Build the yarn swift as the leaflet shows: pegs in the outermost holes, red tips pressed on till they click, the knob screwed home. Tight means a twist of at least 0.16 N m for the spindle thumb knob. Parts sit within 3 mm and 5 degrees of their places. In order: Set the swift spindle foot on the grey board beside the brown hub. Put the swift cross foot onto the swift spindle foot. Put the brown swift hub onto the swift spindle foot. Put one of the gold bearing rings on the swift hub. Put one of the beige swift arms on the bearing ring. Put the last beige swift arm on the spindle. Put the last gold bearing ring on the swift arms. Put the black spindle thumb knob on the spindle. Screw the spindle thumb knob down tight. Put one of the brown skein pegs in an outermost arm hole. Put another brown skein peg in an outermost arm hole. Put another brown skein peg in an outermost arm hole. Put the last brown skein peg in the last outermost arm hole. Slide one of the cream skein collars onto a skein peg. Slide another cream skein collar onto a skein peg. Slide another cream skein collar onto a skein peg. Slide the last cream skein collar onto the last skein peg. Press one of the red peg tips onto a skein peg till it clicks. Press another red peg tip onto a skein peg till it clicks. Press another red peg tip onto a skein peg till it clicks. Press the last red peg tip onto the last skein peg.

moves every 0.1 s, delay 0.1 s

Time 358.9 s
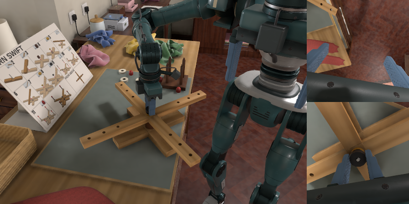C537 R496637419499600500521500402030e490582494 L546560336500600500574500433110e618523334

R499502500500553500500
R499502500500552500500e501503500
R499502500499541500500
R499502500499521500500
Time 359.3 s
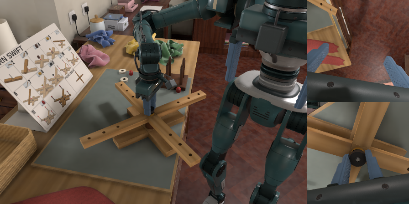C537 R495637419500600500448500415029e491584494 L545561336500600500574500433110e618523334

hold
hold
R499502500500501500517
hold
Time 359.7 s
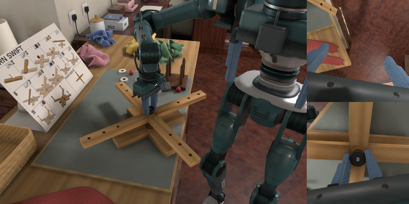C537 R495637419500600500433500425029e491584494 L546561336500600500574500433110e618523334

R500501499
hold
hold
hold
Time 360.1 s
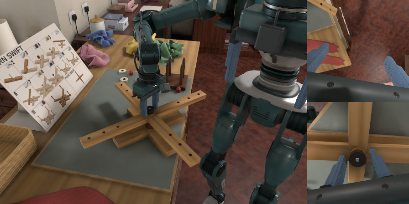C537 R495637419500600500433500426046e491585494 L545561336500600500574500433110e618523334

R500494500
R500487501
R500477500
R500470500
